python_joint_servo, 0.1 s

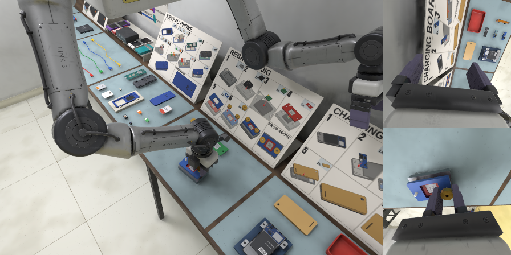R joints 38 20 -93 87 40 -70 -20, 343 -48 58, 0 0 -100, 99 14 0, 24. L joints 31 6 -1 90 6 -99 0, 617 274 329, 38 0 -93, 0 -100 0, 94. Torso joints 597. Base. Camera 683 -358 747, -54 43 -73, 62 79 0
right.servo_j([0.663, 0.353, -1.630, 1.518, 0.690, -1.218, -0.355])
right.gripper.move(0.024)
left.servo_j([0.534, 0.104, -0.009, 1.578, 0.104, -1.725, 0.007])
left.gripper.move(0.094)
torso.move(0.597)
base.move(0.000, 0.000, 0.000)

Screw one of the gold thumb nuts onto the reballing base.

right.servo_j([0.662, 0.351, -1.630, 1.515, 0.688, -1.216, -0.355])
right.gripper.move(0.020)
